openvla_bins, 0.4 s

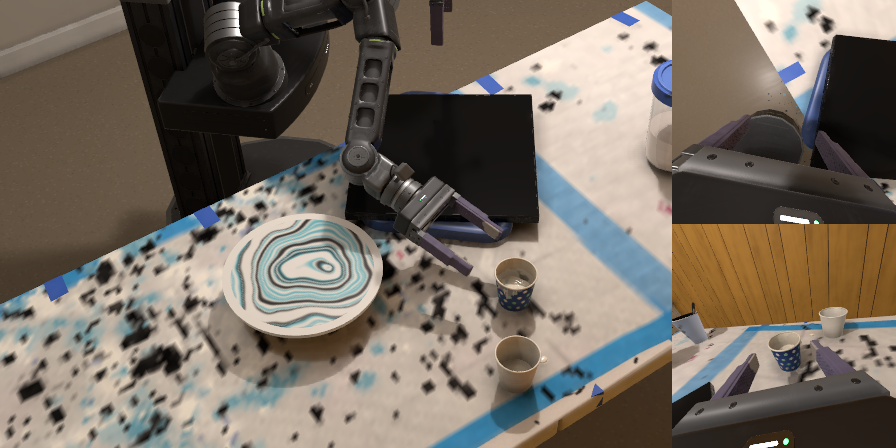R 246 43 1625, 78 58 -24, -61 60 -52, 88. L 220 -419 1980, 8 69 72, -23 71 -66, 110. Camera 1298, -8 -69 -71

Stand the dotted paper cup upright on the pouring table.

done
